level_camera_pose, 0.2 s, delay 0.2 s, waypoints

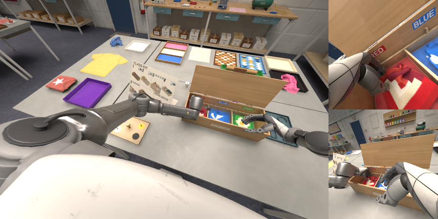R 421 510 262, -68 71 19, 26 0 97, 35, tips 14 25 134, 25 77 136, 6 76 136, -12 77 131. L 238 704 524, 2 100 7, -27 7 -96, 23, tips 15 -31 134, 24 -69 135, 6 -72 135, -11 -71 132. Base. Head 20 54. Camera 742, 0 82 58, 100 0 0
R605628315432571519526500597035t500500500i500500500m500500500r500500500 L559676381502600507473507404023t500500500i500500500m500500500r500500500 B500500500 E500500

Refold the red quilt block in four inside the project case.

R605627315432571518525500597035 L559676381502600507473507404009t501494500i500509500m500508500r500510500 B501500500 E500499
